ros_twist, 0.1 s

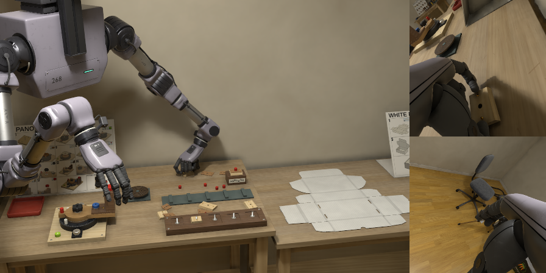R 488 -203 1242, 0 0 -100, 100 0 0, 96, tips 15 -12 123, 26 105 124, 5 106 125, -16 106 122, -40 102 103. L 35 562 847, 0 0 -100, 26 96 0, 28, tips 15 -18 109, 24 -78 110, 5 -44 72, -11 -40 64, -27 -38 58. Base. Camera 1451 -933 1879, -61 69 -38, 76 65 -2

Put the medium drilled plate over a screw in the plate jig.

right_twist: {linear: {x: 0.000, y: 0.000, z: 0.000}, angular: {x: 0.00, y: 0.00, z: 0.00}}
right_gripper: {position: 0.096}
right_thumb: {thumb_x: 0.000, thumb_y: 0.000, thumb_z: 0.000}
right_index: {index_x: 0.000, index_y: 0.000, index_z: 0.000}
right_middle: {middle_x: 0.000, middle_y: 0.000, middle_z: 0.000}
right_ring: {ring_x: 0.000, ring_y: 0.000, ring_z: 0.000}
right_little: {little_x: 0.000, little_y: 0.000, little_z: 0.000}
left_twist: {linear: {x: 0.030, y: -0.007, z: 0.068}, angular: {x: 0.04, y: -0.01, z: 0.18}}
left_gripper: {position: 0.012}
left_thumb: {thumb_x: 0.000, thumb_y: 0.000, thumb_z: 0.000}
left_index: {index_x: 0.000, index_y: 0.000, index_z: 0.000}
left_middle: {middle_x: 0.000, middle_y: -0.001, middle_z: -0.015}
left_ring: {ring_x: -0.001, ring_y: 0.000, ring_z: -0.019}
left_little: {little_x: -0.001, little_y: 0.002, little_z: -0.009}
cmd_vel: {linear: {x: 0.000, y: 0.000}, angular: {z: 0.00}}
